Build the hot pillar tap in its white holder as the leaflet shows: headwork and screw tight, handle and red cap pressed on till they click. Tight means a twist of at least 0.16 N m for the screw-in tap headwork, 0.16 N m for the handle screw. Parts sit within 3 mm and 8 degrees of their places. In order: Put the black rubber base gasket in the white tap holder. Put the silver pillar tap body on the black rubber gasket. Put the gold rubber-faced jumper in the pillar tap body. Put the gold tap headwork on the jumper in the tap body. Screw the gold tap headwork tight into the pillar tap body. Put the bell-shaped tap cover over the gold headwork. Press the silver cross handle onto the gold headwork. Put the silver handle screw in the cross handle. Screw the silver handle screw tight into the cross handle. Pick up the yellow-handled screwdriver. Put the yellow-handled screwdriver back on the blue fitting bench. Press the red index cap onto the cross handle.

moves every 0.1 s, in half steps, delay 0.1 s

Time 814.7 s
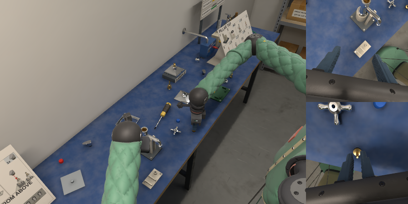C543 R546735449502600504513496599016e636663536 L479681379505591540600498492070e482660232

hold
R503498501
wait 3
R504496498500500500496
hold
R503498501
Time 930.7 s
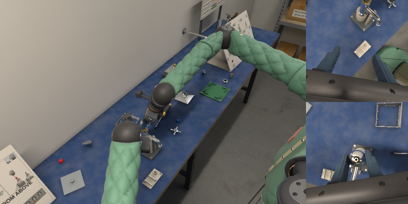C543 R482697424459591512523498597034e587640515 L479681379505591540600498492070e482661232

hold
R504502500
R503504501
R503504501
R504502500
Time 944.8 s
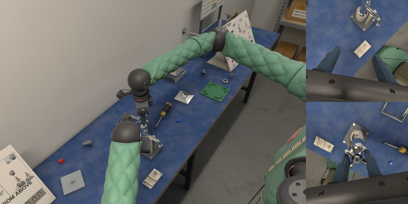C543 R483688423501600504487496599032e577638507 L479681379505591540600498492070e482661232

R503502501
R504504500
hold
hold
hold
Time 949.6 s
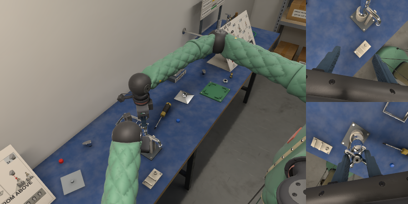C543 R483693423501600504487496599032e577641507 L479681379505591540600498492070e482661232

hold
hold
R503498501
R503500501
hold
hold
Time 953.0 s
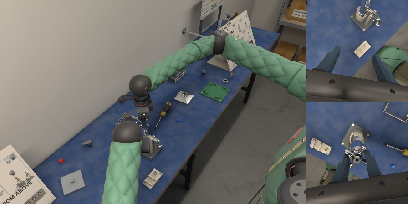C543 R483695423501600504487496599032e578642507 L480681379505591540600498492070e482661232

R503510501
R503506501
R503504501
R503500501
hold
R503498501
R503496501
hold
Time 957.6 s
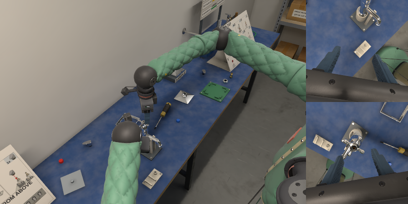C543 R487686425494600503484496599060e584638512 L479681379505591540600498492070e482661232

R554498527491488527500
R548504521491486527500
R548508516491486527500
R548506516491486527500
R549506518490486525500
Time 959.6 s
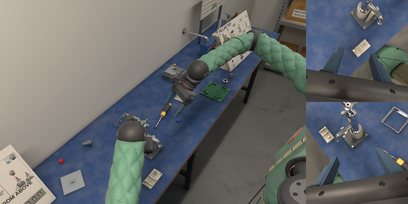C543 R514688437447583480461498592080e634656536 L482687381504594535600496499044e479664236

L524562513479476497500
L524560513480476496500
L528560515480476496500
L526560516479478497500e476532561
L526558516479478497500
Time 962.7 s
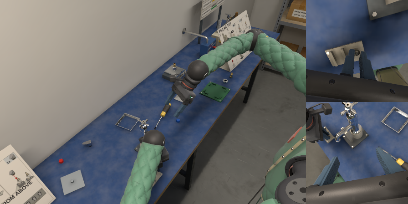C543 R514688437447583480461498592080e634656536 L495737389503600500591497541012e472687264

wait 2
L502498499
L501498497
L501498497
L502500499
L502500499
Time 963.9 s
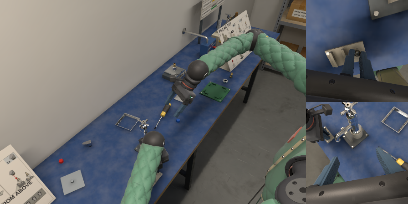C543 R514688437447583480461498592080e634656536 L495738388503600500591497541012e472688263

L504502500
hold
L504498498
L504500498
hold
L502496499
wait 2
L503498501
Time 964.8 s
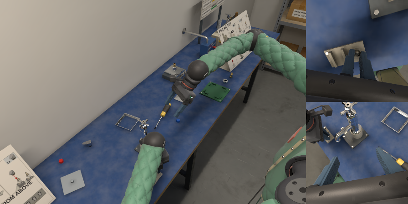C543 R514688437447583480461498592080e634656536 L495739388503600500591497541012e472688263

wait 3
L503496501501500502497
hold
L503496501500500500497
hold
hold
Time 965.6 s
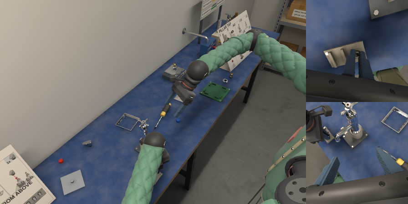C543 R514688437447583480461498592080e634656536 L495739388503600500591498541008e472688263

L503498501500500500497
hold
hold
hold
hold
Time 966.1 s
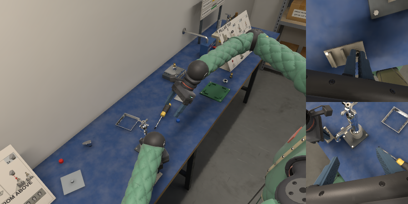C543 R514688437447583480461498592080e634656536 L495739388503600500591497541007e472688263

L503494501
L503488501
L502484499
L502480499
L502476499
L502472499
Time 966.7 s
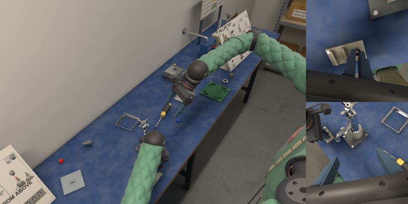C543 R514688437447583480461498592080e634656536 L495736388503600500591497541007e472687263

L503480501
hold
hold
hold
L500472500
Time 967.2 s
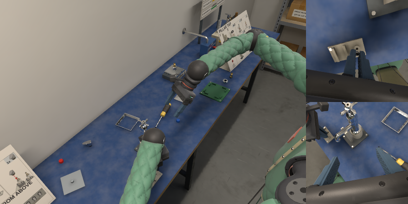C543 R514688437447583480461498592080e634656536 L495733388503600500591497541007e472686263

L500446500
L504424498
L507412496498498501500
L504402500
L502398508
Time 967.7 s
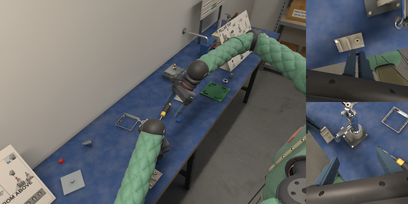C543 R514688437447583480461498592080e634656536 L495716388503600499591498542007e470681264

L496406520e478466542
L490412534
L485416543
L485420547
L485432554e477452563
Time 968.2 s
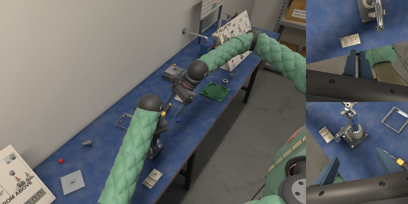C543 R514688437448583480461498592080e634656536 L492693395503600499591498542007e464672275

L484446563e477428563
L480466577e479416566
L475484588e483430573
L472492592e488462584
L473496585
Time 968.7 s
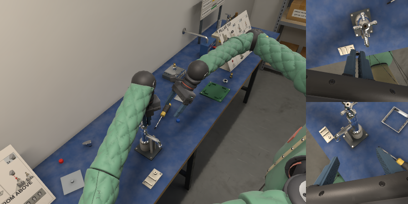C543 R514688437447583480461498592080e634656536 L487684412503600499591498542007e459655291

L481506556
L491514527
L499510507
hold
hold
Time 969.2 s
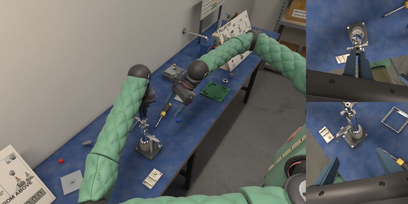C543 R514688437447583480461498592080e634656536 L482686425503600499591498542007e458654303

hold
hold
L502502499
L502504499
L504504498
L503504501
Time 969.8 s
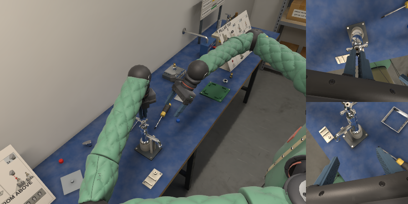C543 R514688438447583480461498592080e634656536 L482687425503600499591498542007e458655303

L503504501
L503504501
hold
hold
hold
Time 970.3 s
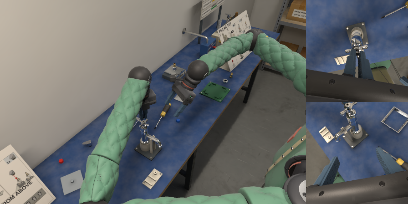C543 R514688437447583480461498592080e634656536 L483688426503600499591498542007e458655303

L503498496
L502502495
L502504495
L501506493
L502504495
L503504496
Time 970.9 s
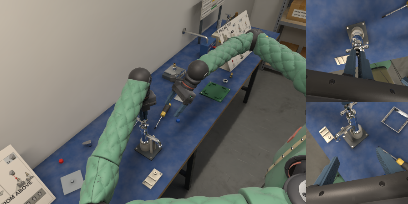C543 R514688437447583480461498592080e634656536 L483689425503600499591498542007e459656302

hold
hold
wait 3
L504498498
L504500500
hold
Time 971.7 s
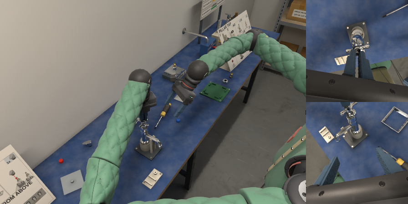C543 R514688437447583480461498592080e634656536 L483690425503600499591498542007e459656302

L502500499
hold
hold
L502500499
hold
L502500499
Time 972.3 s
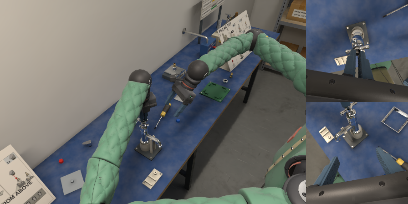C543 R514688437447583480461498592080e634656536 L483691425503600499591498542007e459657302

hold
L502500499
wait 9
L502498499
L502500499
hold
L502500499500508500500
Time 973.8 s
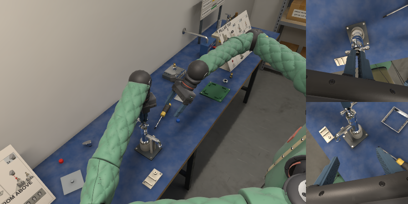C543 R514688437447583480461498592080e634656536 L483692425503600499591498542007e459657302

L502500499500522500500
L502500499500532500500
L502500499500538500500
L502500499500540500500
L502500499500540500500
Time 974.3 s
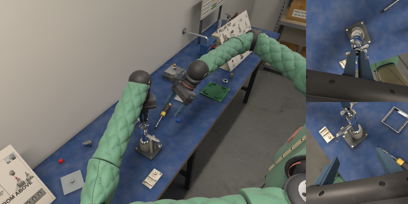C543 R514688437447583480461498592080e634656536 L483692425503600499596498526007e459657302

L502500499500538500500
L502500499500538500500
L502498499500538500500
L502498499500538500500
L502500499500538500500
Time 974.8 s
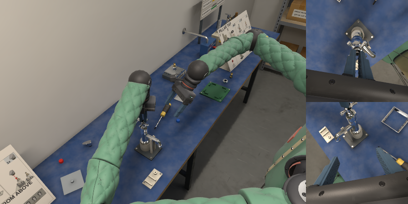C543 R514688437447583480461498592080e634656536 L484692425502600498599498488007e459658302

L502500499500540500500
L502498499500540500500
L502498499500538500500
L502498499500538500500
L502498499501538502500
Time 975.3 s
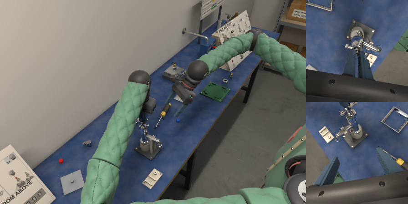C543 R514688437447583480461498592080e634656536 L484692424501600497589497454007e459658302

L502498499501538502500
L502500499500538500500
L502498499500538500500
L502498499500538500500
L502500499500538500500
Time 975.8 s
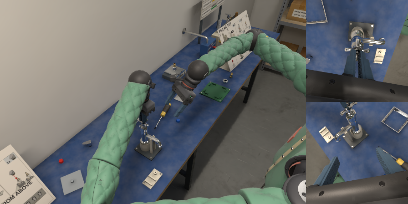C543 R514688437447583480461498592080e634656536 L484692424500600497568498427007e459658302

L502500499500538500500
L502498499500532500500
hold
hold
hold
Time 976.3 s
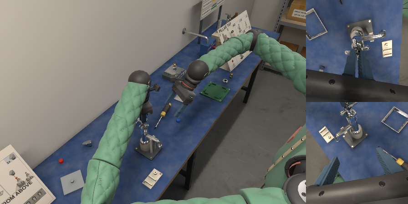C543 R514688437447583480461498592080e634656536 L484692423499600497545498411007e459659302

L502498499500508500500
L502500499500522500500
L502500499500534500500
L502498499500536500500
L502498499500538500500
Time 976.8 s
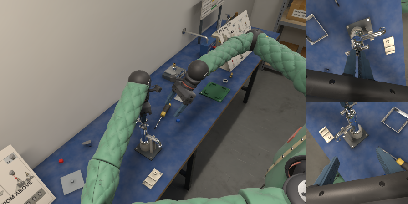C543 R514688437447583480461498592080e634656536 L484692423499600497532498405007e459659302

L502500499500538500500
L502500499500538500500
L502500499500538500500
L502498499500538500500
L502498499500538500500
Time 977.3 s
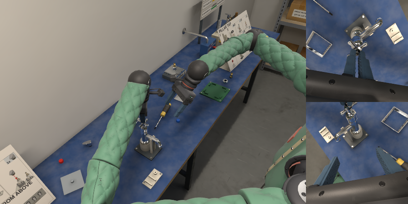C543 R514688437447583480461498592080e634656536 L484692423498600498498498400007e459659302

L502500499500538500500
L502500499500538500500
L502500499500538500500
L502498499500538500500
L502500499500538500500
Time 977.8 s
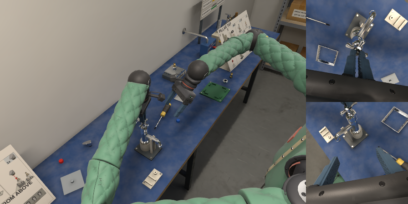C543 R514688437447583480461498592080e634656536 L484692422498600498467498406007e459659302

L503500501500538500500
L502500499500538500500
L502498499500538500500
L502500499500538500500
L502500499500538500500
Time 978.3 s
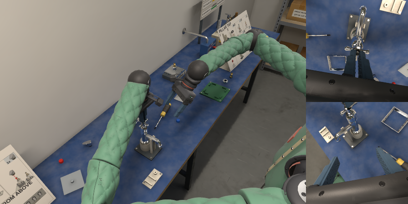C543 R514688437447583480461498592080e634656536 L484692422497600499434498425007e459659302

L502498499500536500500
L502500499500538500500
L502500499500538500500
L504498498500538500500
L504498500500530500500
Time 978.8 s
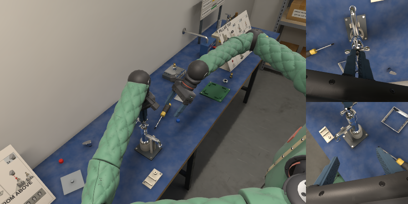C543 R514688437447583480461498592080e634656536 L483692422497600500412498452007e459660302

L502498499500516500500
L502498499
hold
hold
hold
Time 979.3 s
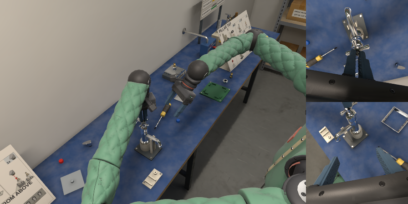C543 R514688437447583480461498592080e634656536 L483692422497600500406498465007e459660303

L502496499
hold
L502494499
hold
hold
hold
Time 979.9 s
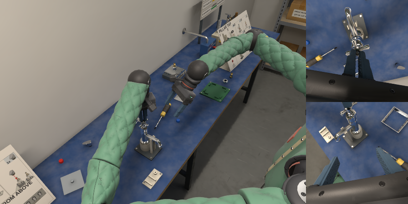C543 R514688437447583480461498592080e634656536 L483692422497600500407498465007e459660303

hold
hold
hold
hold
hold
hold
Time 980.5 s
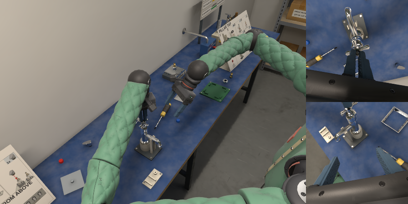C543 R514688437447583480461498592080e634656536 L483692422497600501407498465007e459660302

hold
hold
L502496499500500500510
hold
hold
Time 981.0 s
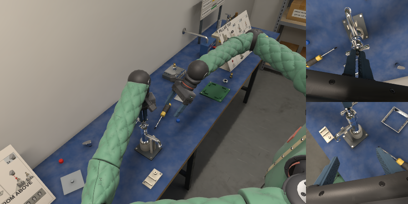C543 R514688437447583480461498592080e634656536 L483692422497600501407498465013e459660302

hold
hold
L503500496
L504500496500496500500
L504498496501474502500
L504496498501446502500
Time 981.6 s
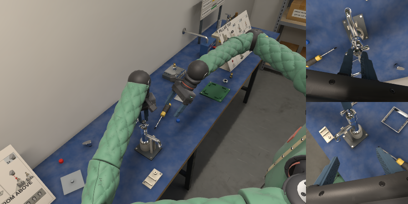C543 R514688437447583480461498592080e634656536 L483692421498600500407498463017e459660302

L502496499500420500500
L502498499500402500500
L502498499500396500500e500506504
L502498499500396500500
L501496497500392500500
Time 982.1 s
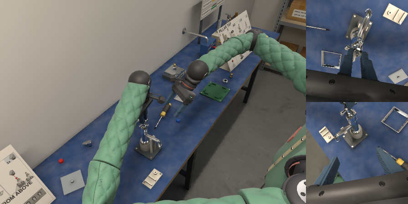C543 R514688437447583480461498592080e634656536 L484692422497600499453498412017e459661302

L503496496498398501500
L502496499498410501500e498494505
L503496501500428500500e496466502
L502496499500458500500
hold
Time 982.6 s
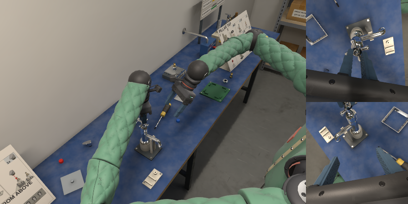C543 R514688437447583480461498592080e634656536 L485692423500600497540497408017e459658302

hold
hold
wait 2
L503496501
hold
hold
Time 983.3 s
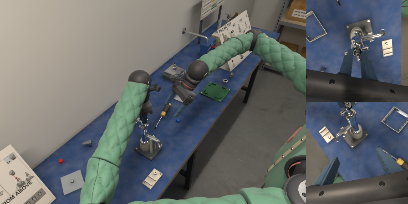C543 R514688437447583480461498592080e634656536 L485692424500600496542497409017e459657302

L502498499
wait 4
L502498499
hold
hold
hold
L502498499500500500497
hold
L503498501500500500497
hold
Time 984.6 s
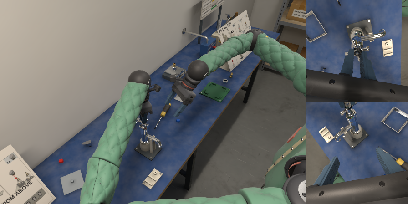C543 R514688437447583480461498592080e634656536 L485692424500600496542497409011e459657302

L504496498501500502497
hold
L502496499500500500497
hold
hold
